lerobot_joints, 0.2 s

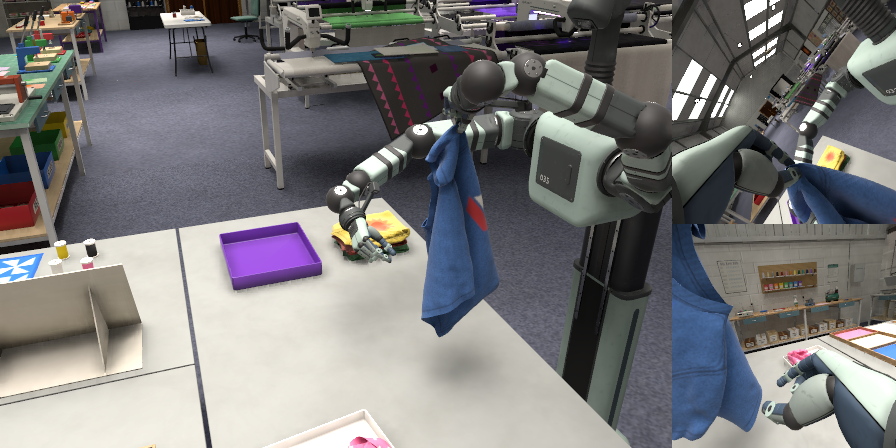R joints 90 17 63 47 -5 -66 -31, 572 8 253, -63 56 -53, 63 77 7, 13, tips 13 21 104, 13 58 106, 5 36 63, -8 33 56. L joints 134 33 70 63 33 -88 -98, 474 109 571, -11 -41 -91, 23 88 -42, 0, tips 15 -32 103, 14 -46 104, 6 -37 53, -8 -36 47. Torso joints 799. Base. Camera 1043 1065 893, -28 -86 -44, -95 32 -3
{"right_j1.pos": 89.7, "right_j2.pos": 16.8, "right_j3.pos": 63.1, "right_j4.pos": 46.9, "right_j5.pos": -4.7, "right_j6.pos": -65.5, "right_j7.pos": -31.1, "right_grip.pos": 17, "right_thumb_x.pos": 12.6, "right_thumb_y.pos": 21.0, "right_thumb_z.pos": 104.3, "right_index_x.pos": 12.5, "right_index_y.pos": 57.6, "right_index_z.pos": 105.5, "right_middle_x.pos": 5.3, "right_middle_y.pos": 36.4, "right_middle_z.pos": 62.7, "right_ring_x.pos": -8.3, "right_ring_y.pos": 33.4, "right_ring_z.pos": 55.7, "left_j1.pos": 134.4, "left_j2.pos": 33.4, "left_j3.pos": 69.9, "left_j4.pos": 63.0, "left_j5.pos": 33.4, "left_j6.pos": -88.1, "left_j7.pos": -98.0, "left_grip.pos": 0, "left_thumb_x.pos": 14.6, "left_thumb_y.pos": -32.5, "left_thumb_z.pos": 103.2, "left_index_x.pos": 14.2, "left_index_y.pos": -45.6, "left_index_z.pos": 104.2, "left_middle_x.pos": 5.7, "left_middle_y.pos": -37.4, "left_middle_z.pos": 52.8, "left_ring_x.pos": -8.3, "left_ring_y.pos": -35.8, "left_ring_z.pos": 46.7, "t1.pos": 798.9, "forward.pos": 0.0, "left.pos": 0.0, "turn_left.pos": 0.0}

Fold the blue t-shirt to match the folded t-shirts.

{"right_j1.pos": 87.8, "right_j2.pos": 12.4, "right_j3.pos": 65.1, "right_j4.pos": 41.4, "right_j5.pos": -3.4, "right_j6.pos": -69.7, "right_j7.pos": -28.6, "right_grip.pos": 17, "right_thumb_x.pos": 12.7, "right_thumb_y.pos": 20.8, "right_thumb_z.pos": 104.3, "right_index_x.pos": 12.3, "right_index_y.pos": 57.8, "right_index_z.pos": 105.5, "right_middle_x.pos": 5.3, "right_middle_y.pos": 36.4, "right_middle_z.pos": 62.8, "right_ring_x.pos": -8.3, "right_ring_y.pos": 33.4, "right_ring_z.pos": 55.8, "left_j1.pos": 134.4, "left_j2.pos": 33.4, "left_j3.pos": 70.0, "left_j4.pos": 63.1, "left_j5.pos": 33.5, "left_j6.pos": -88.0, "left_j7.pos": -97.9, "left_grip.pos": 0, "left_thumb_x.pos": 14.2, "left_thumb_y.pos": -43.1, "left_thumb_z.pos": 99.3, "left_index_x.pos": 16.0, "left_index_y.pos": -34.6, "left_index_z.pos": 99.4, "left_middle_x.pos": 5.7, "left_middle_y.pos": -37.5, "left_middle_z.pos": 52.7, "left_ring_x.pos": -8.3, "left_ring_y.pos": -35.6, "left_ring_z.pos": 46.9, "t1.pos": 798.9, "forward.pos": 0.0, "left.pos": 0.0, "turn_left.pos": 0.0}
